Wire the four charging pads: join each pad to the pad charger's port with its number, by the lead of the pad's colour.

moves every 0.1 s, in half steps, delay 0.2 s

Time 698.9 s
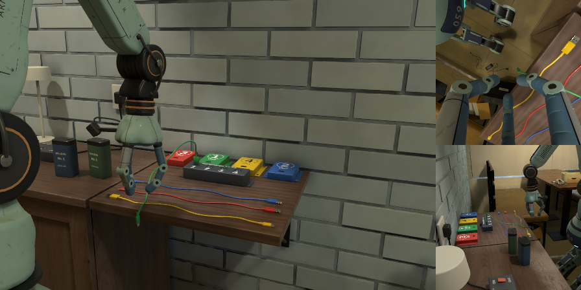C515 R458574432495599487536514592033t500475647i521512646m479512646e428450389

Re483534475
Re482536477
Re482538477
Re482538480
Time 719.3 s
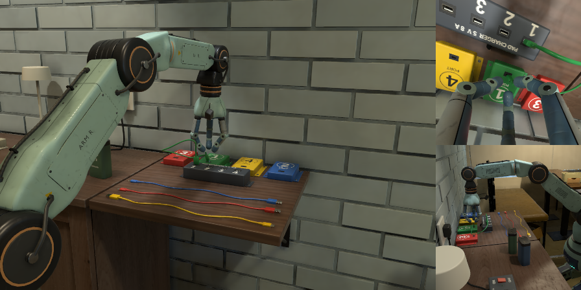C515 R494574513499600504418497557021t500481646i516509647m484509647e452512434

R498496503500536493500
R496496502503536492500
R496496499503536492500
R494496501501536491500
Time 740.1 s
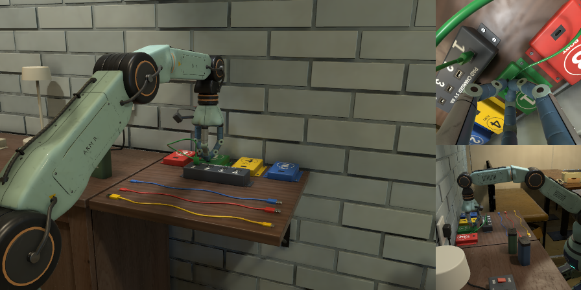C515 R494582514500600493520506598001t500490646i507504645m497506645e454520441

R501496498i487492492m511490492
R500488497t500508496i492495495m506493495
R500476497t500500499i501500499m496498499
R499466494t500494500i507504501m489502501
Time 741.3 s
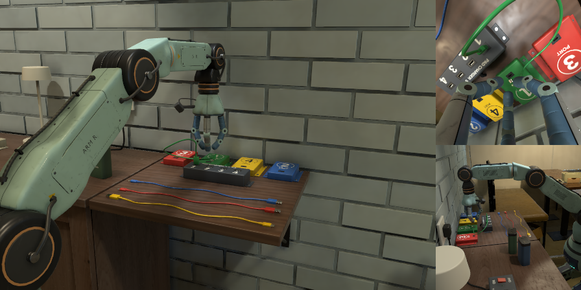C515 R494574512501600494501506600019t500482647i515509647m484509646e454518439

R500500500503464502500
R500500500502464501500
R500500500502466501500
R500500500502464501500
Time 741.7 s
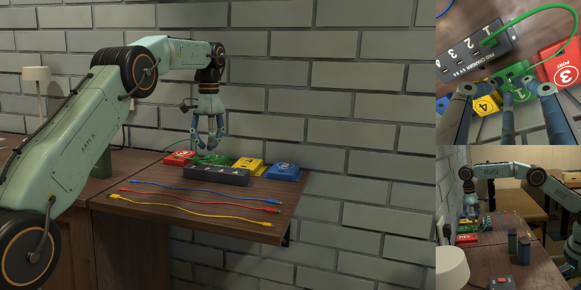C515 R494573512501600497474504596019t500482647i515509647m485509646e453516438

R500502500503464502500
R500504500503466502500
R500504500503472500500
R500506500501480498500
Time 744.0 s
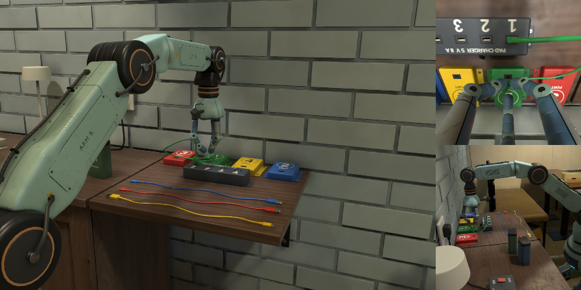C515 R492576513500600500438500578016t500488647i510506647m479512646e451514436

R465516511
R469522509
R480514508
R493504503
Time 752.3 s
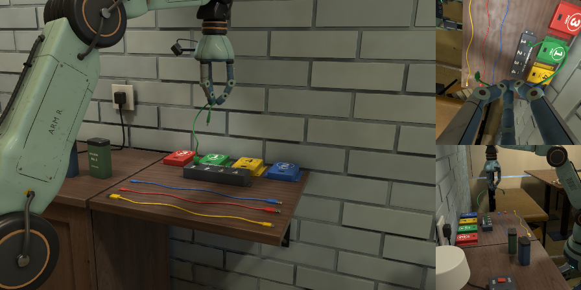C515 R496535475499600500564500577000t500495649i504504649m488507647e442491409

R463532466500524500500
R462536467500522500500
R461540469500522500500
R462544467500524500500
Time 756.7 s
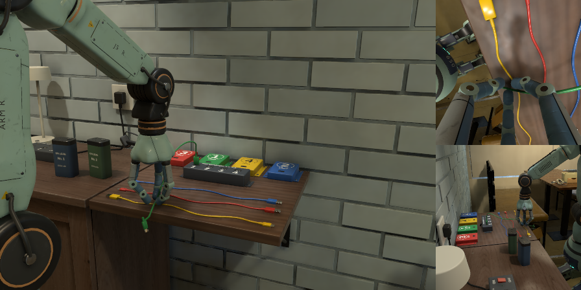C515 R464586446500600500592500539016t500483646i514508646m487508647e421481384

Rt500501500i499499500
hold
hold
R498490499t500497500i502501500m498501500
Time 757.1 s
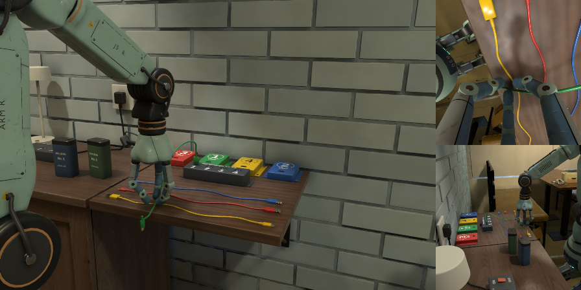C515 R464586446500600500592500539016t500484647i514508646m486508647e421481384

R498478499
R497468498
R498466496499496502500m499501500
R498472489499486502500
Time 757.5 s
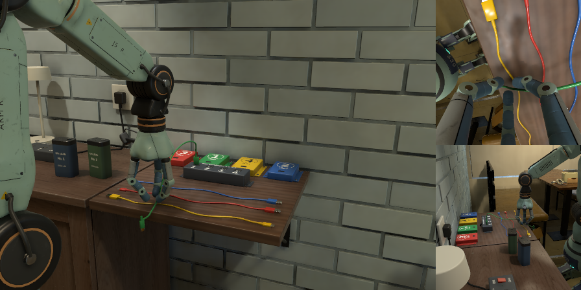C515 R464583446500600500592500539019t500482647i515508646m485509647e419481381

R496480485500474500500
R496486482500468500500
R495490479500466500500
R497494480498470499500
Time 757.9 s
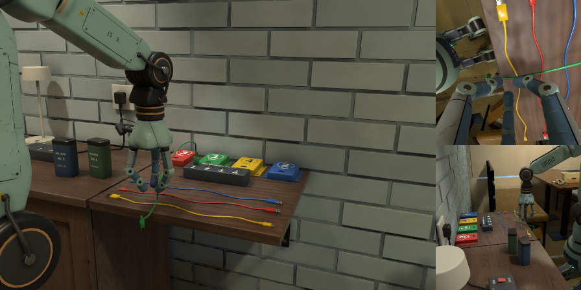C515 R463577443499600500586500552021t500481647i516509646m484509647e416481378

R498496489498482499500
R500498497500494500500
R500500500
hold
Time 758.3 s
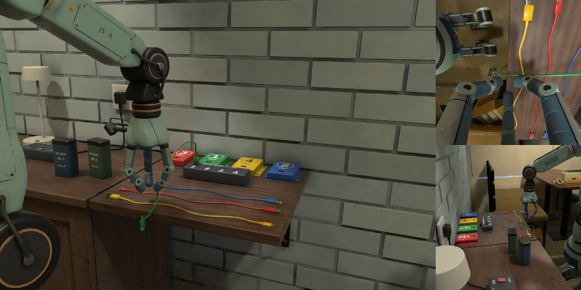C515 R463576440500600500575500566021t500481647i516509646m484509647e415481375

hold
R498500499500508500500
R497500498501516498500
R497502498501526498500
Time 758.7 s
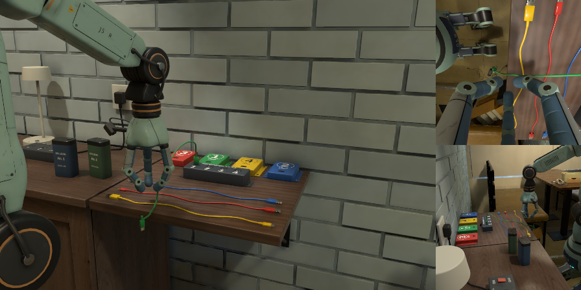C515 R463576440500600500575500566021t500481647i516509646m484509647e414481375

R496502495501534496500
R496502495501536496500
R496500495502536497500
R496502495502536497500
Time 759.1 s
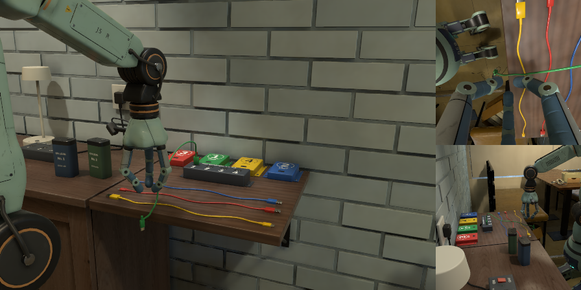C515 R462576439502600501588498548021t500481647i516509646m484509647e414481373

R496502495501536496500
R496502495501536496500
R496502495501536496500
R496502495502536497500
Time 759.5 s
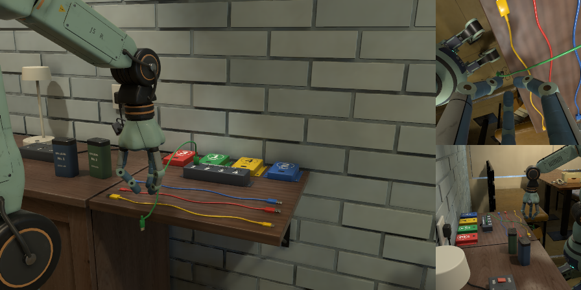C515 R461577438505600501597495522021t500481647i516509646m484509647e413481371

R499502494502536497500
R499502494502536497500
R497502493503536500500
R497502493503536500500
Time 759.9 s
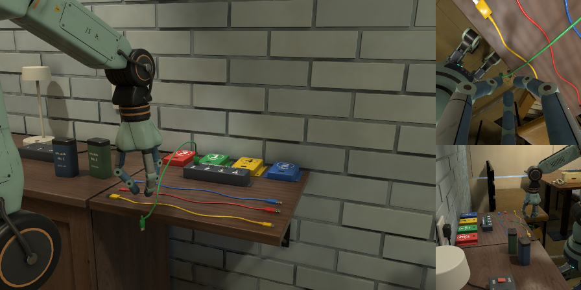C515 R461577437508600500599492494021t500481647i516509646m484509647e413481369

R497502493503536500500
R497504493503536500500
R497506490503538500500
R497506490503536500500
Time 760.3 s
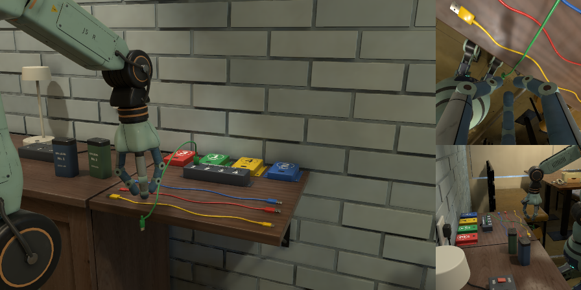C515 R460578435508600500594492467021t500481647i516509646m484509647e412481368

R499506492503536500500
R499508492504536501500
R499510492504536501500
R497510493503536500500
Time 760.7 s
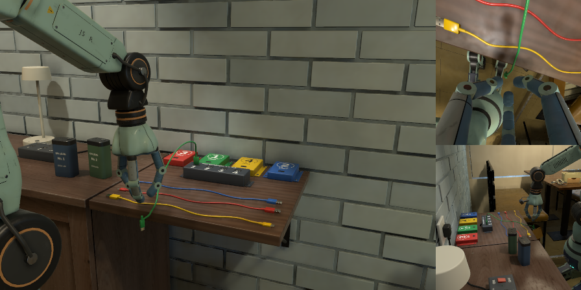C515 R460579433509600500581493441021t500481647i516509646m484509647e411481367

R499510494503536500500
R498512496503536500500
R498514496503534500500
R500516497502524501500
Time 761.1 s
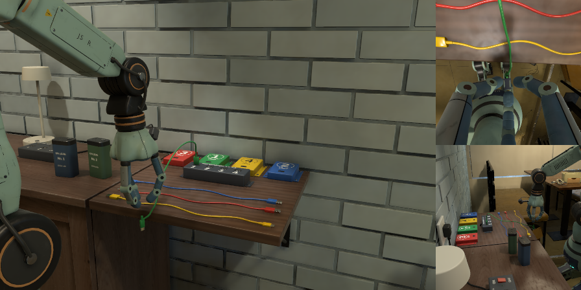C515 R460581432509600500561495421021t500481647i516509646m484509647e411481367

R500520500500512500500
R500520500
R500516500
R500508500
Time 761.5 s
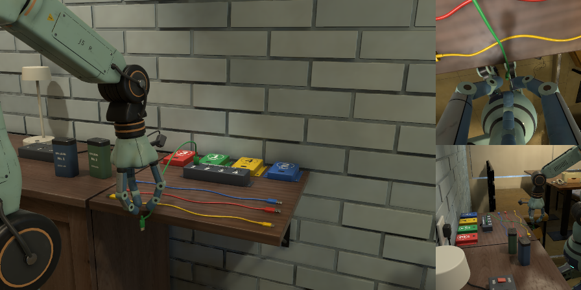C515 R459585432509600500549495413021t500481647i516509646m484509647e412481368

hold
R500500500
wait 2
R502504501
R502508501
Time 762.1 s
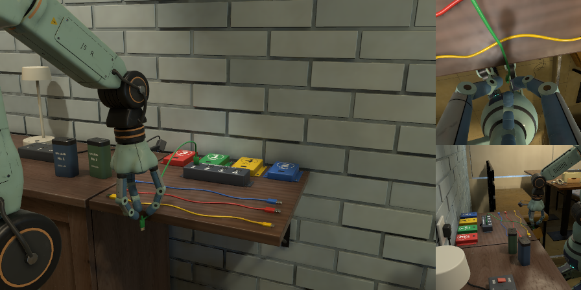C515 R459587432509600500549495413021t500481647i516509646m484509647e412481369

R502514501
R499518502
R499518502
R502516501
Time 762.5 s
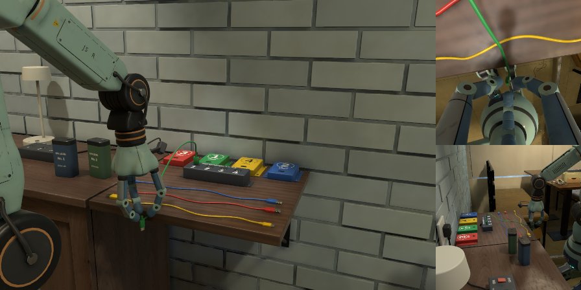C515 R460589432509600500549495413021t500481647i516509646m484509647e414481371

R503512500
R502508501
R500504500
hold
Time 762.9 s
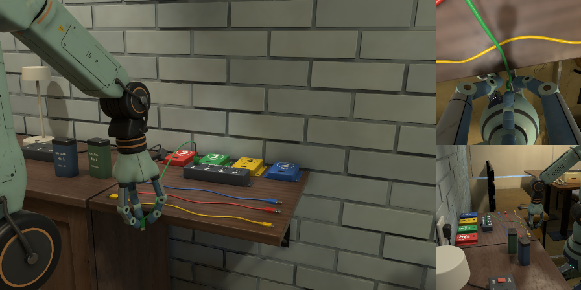C515 R460592432509600500549495413021t500481647i516509646m484509647e415481373

hold
Rt500505500i496498500m504497500
hold
R498500499t500505500m504497500
Rt500505500i496498500m505498500
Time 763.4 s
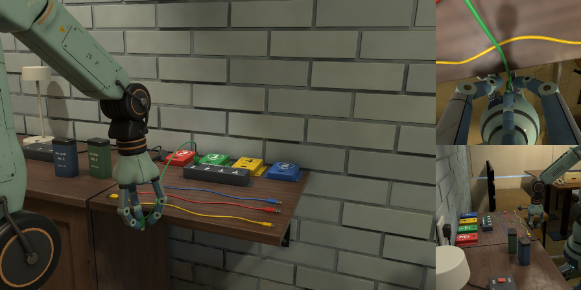C515 R460593432509600500549495413017t500484647i514508646m486508647e415481373

Rt500505500i496498500m505498500
Rt500505500i496498500m505498500
Rt500501499i499499499m502499499
Rt500504498i495497497m505496497
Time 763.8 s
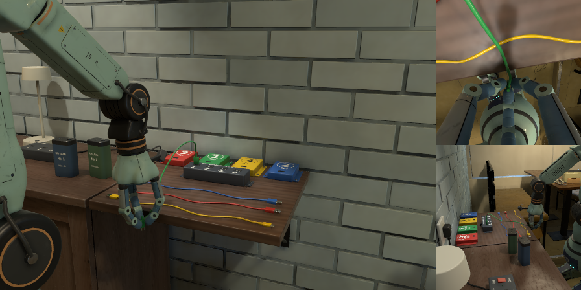C515 R460593432509600500549495413007t500489647i511506647m490506647e415481372

Rt500509496i490494495m510493494
hold
hold
hold
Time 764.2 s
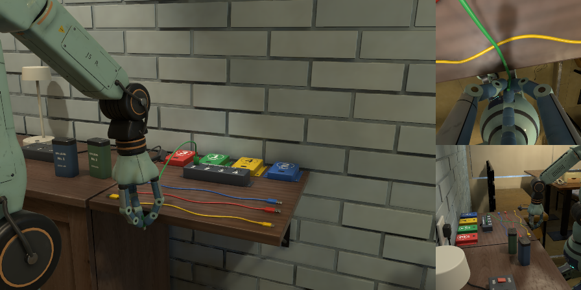C515 R460593432509600500549495413002t500491647i508506646m494504646e415481372

hold
Rt500504498i495496497m504498498
hold
hold
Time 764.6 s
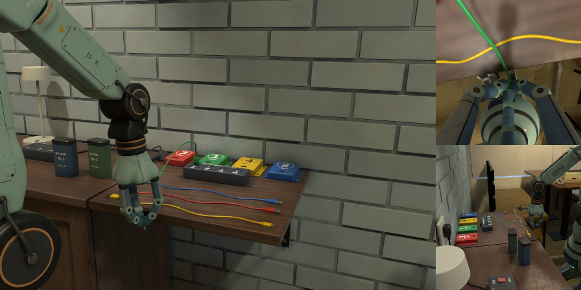C515 R460593432509600500549495413000t500493646i507506646m495503645e415481372

Ri496496497m504498498
Rt500500499i500498498m500500499
Rt500494500i505501500m494504501
Rt500492500i507502500m492505501
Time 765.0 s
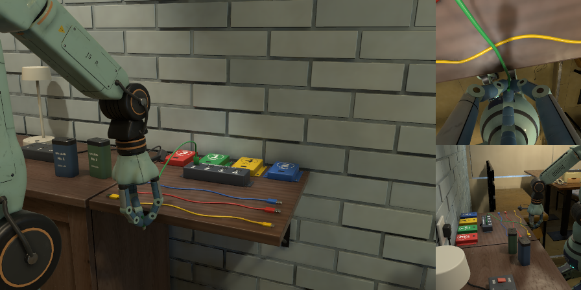C515 R460593432509600500549495413000t500492646i507506646m495503645e415481372

Rt500492500i507502501m492505501
Rt500496501i504502501
hold
hold
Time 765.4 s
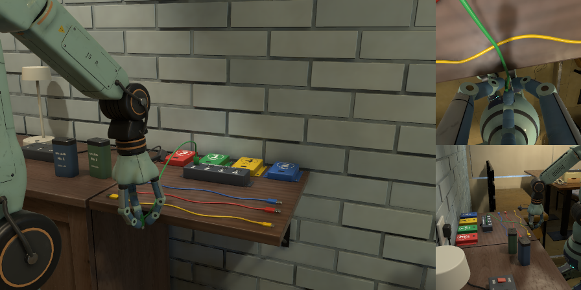C515 R460593432509600500549495413016t500483646i514508646m487508646e415481372

R500502500
hold
R500502500
R500504500
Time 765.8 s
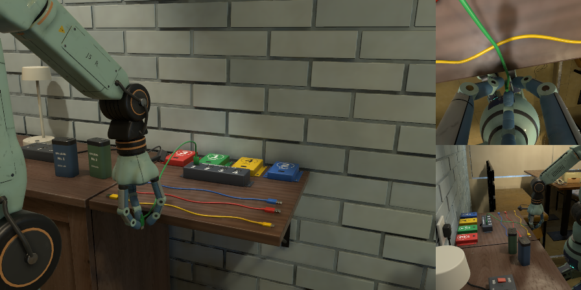C515 R460593432509600500549495413017t500483647i514508647m486508646e415481373

hold
hold
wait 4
R499500502500488500500
R498500503499478502500
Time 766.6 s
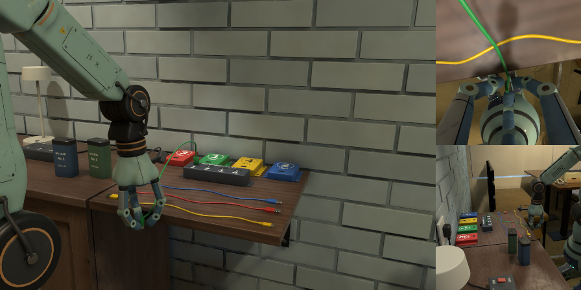C515 R460594432509600500549495413017t500484647i514508647m486508646e415481373

R499500504497476500500
R500498503497474500500
R500498503497474500500
R499500502498476499500
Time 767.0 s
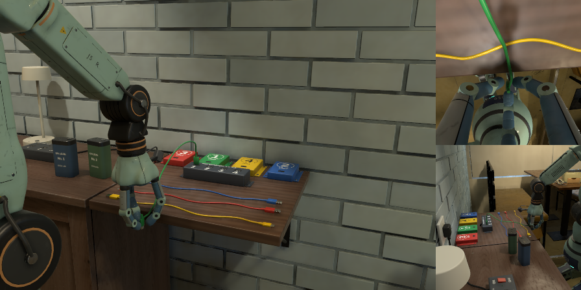C515 R459594433509600500562494422017t500484647i514508647m486508646e415481373

R499500502500484500500
hold
hold
hold
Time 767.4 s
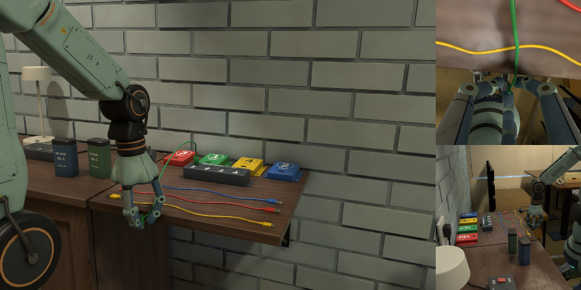C515 R459593433509600500573494431017t500484647i514508647m486508646e415481373

Rt500506499i496498500m503498500
hold
R500498500t500506500i495497500
Rt500505500i495497500m504498500
Rt500502500i497498500m504498500
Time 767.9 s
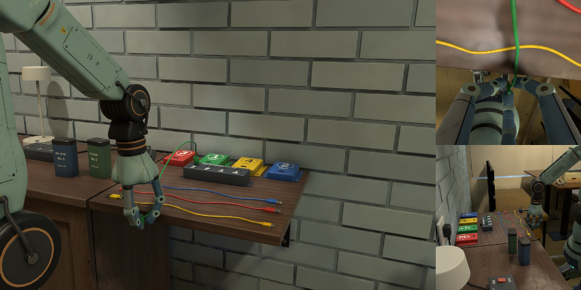C515 R459593433508600500572494431010t500489646i511507647m488507646e415481373

Rt500502499i497498498m501499499
Rt500506498i492495496m506496497
Rt500508497i490494495m508495496
Rt500507497i492495496m506496497
